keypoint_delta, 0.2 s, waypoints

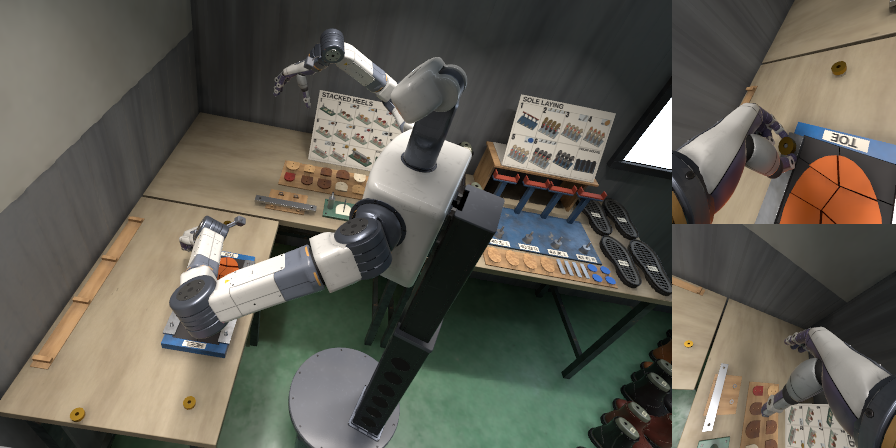R -38 634 1244, 0 100 0, -90 0 44, 96, tips 15 -12 123, 21 106 124, 4 106 125, -13 107 122, -28 104 102. L -260 1012 874, 0 100 0, 67 0 -74, 16, tips 15 -25 124, 16 -66 124, 7 -45 69, -10 -42 62, -22 -41 56. Camera 1066, 11 68 73, 99 -16 0

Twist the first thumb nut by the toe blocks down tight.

R500500500 L500500500490500512511500488t498489498i501510498m500500499l500500500
